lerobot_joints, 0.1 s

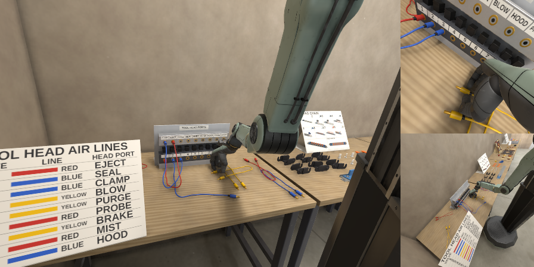R joints 64 9 70 21 -59 -30, 366 -393 6, -4 23 -97, 78 -61 -18, 9, tips 22 36 129, 24 76 131, 7 52 90, -13 48 80. Torso joints 830. Base. Camera 103 386 491, 41 -85 -32, -89 -45 6
{"j1.pos": 64.1, "j2.pos": 9.1, "j3.pos": 70.1, "j4.pos": 21.1, "j5.pos": -59.2, "j6.pos": -30.1, "grip.pos": 8, "thumb_x.pos": 22.1, "thumb_y.pos": 36.2, "thumb_z.pos": 129.0, "index_x.pos": 23.8, "index_y.pos": 76.2, "index_z.pos": 130.8, "middle_x.pos": 7.5, "middle_y.pos": 52.4, "middle_z.pos": 89.8, "ring_x.pos": -13.3, "ring_y.pos": 48.1, "ring_z.pos": 79.8, "t1.pos": 830.4, "forward.pos": 0.0, "left.pos": 0.0, "turn_left.pos": 0.0}

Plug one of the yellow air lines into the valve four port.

{"j1.pos": 64.2, "j2.pos": 8.4, "j3.pos": 69.2, "j4.pos": 22.4, "j5.pos": -55.6, "j6.pos": -30.3, "grip.pos": 8, "thumb_x.pos": 22.9, "thumb_y.pos": 36.3, "thumb_z.pos": 129.2, "index_x.pos": 23.8, "index_y.pos": 75.5, "index_z.pos": 130.5, "middle_x.pos": 7.4, "middle_y.pos": 52.4, "middle_z.pos": 89.9, "ring_x.pos": -13.4, "ring_y.pos": 47.9, "ring_z.pos": 79.9, "t1.pos": 830.4, "forward.pos": 0.0, "left.pos": 0.0, "turn_left.pos": 0.0}
